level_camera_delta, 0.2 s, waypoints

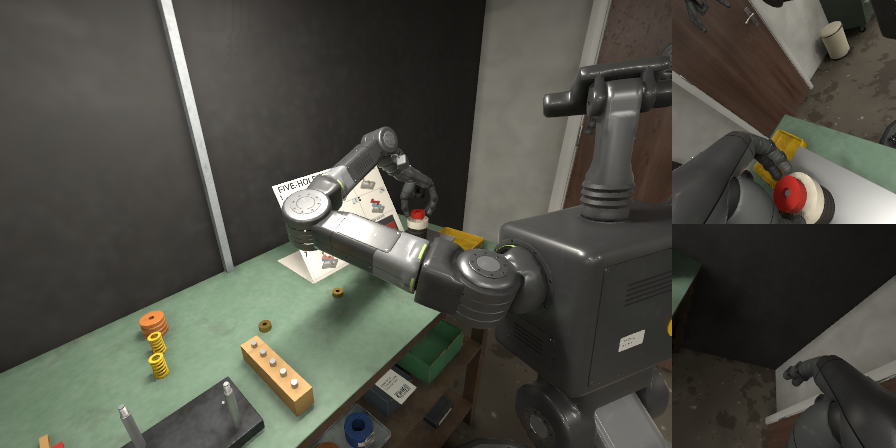R 770 219 969, 0 100 0, -31 0 95, 96, tips 15 -12 123, 23 106 124, 6 106 125, -10 40 67, -21 39 60. L 201 370 846, 0 100 0, -97 0 -24, 46, tips 15 -16 124, 24 -77 125, 7 -77 125, -10 -41 66, -22 -39 59. Base. Camera 553, -3 42 91, 100 7 0

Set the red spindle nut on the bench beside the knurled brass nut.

R500500500500500500500t500500500i500500500m500500500r500500500l499500500 L499501500500500500497t500497500i500502500m500502500r500500500l500500500 B500500500
